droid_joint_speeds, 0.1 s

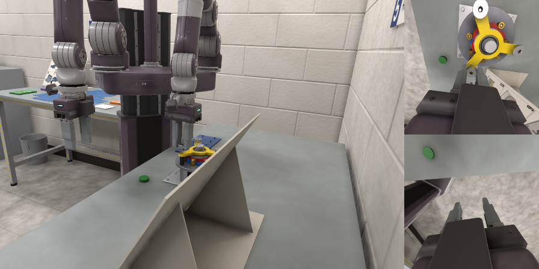R joints 31 15 41 114 1 9 -76, 295 -327 147, 0 0 -100, 70 -72 0, 50. L joints -38 50 0 108 0 21 163, 376 -54 131, 0 0 -100, 81 58 0, 24. Torso joints 797. Base. Camera 1067 -377 409, -83 47 -31, 48 88 4

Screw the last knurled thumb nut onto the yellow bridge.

[0.00, 0.00, 0.00, 0.00, 0.00, 0.00, 0.00, 0.47, -0.01, 0.05, 0.03, -0.02, 0.00, -0.05, 0.21, 0.99, 0.000, 0.000, 0.000, 0.00]
